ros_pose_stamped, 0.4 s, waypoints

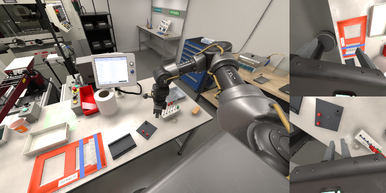R 441 -328 160, 1 -1 -100, 74 -67 1, 18. L 421 402 348, 0 -1 -100, 87 -50 1, 110. Base. Camera 121 -42 718, 62 -37 -69, -51 -86 0
right_pose: {position: {x: 0.4410, y: -0.3281, z: 0.1595}, orientation: {x: 0.915, y: 0.404, z: 0.001, w: 0.004}}
right_gripper: {position: 0.0177}
left_pose: {position: {x: 0.4206, y: 0.4024, z: 0.3476}, orientation: {x: 0.865, y: 0.501, z: 0.000, w: 0.005}}
left_gripper: {position: 0.1100}
base: {forward: 0.0000, left: 0.0000, turn_left: 0.000}

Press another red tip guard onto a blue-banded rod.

right_pose: {position: {x: 0.4191, y: -0.2383, z: 0.0675}, orientation: {x: 0.917, y: 0.398, z: 0.001, w: -0.003}}
right_gripper: {position: 0.0237}
left_pose: {position: {x: 0.4207, y: 0.4019, z: 0.3481}, orientation: {x: 0.866, y: 0.501, z: 0.000, w: 0.005}}
base: {forward: -0.0002, left: -0.0001, turn_left: 0.000}
